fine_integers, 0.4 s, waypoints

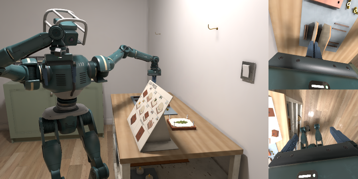R 397 -125 334, 0 0 -100, 0 -100 0, 110. L -86 767 141, 0 0 -100, -41 -91 0, 3. Base. Camera 1360 -336 516, -83 51 -23, 53 85 0
39733,-12522,33395,-31416,-1,1,11000,-8574,76671,14115,30697,-6495,26,265,0,0,0

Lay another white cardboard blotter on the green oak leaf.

39744,-12541,33385,-31416,-1,0,11000,-8571,76671,15011,30697,-6496,20,0,-1,0,0
